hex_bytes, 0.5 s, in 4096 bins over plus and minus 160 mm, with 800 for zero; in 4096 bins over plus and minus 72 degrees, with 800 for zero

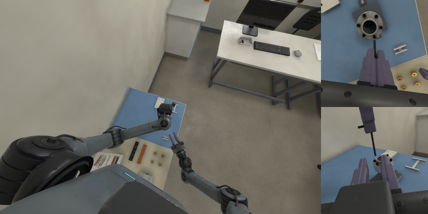R 88 832 68, -41 0 91, 91 0 41, 24. L 29 794 187, 0 100 0, 59 0 -81, 4. Base. Camera 1013, 0 94 33, 100 0 0

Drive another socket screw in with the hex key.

800800800800800800BF580280791A80380282AFFD800800800
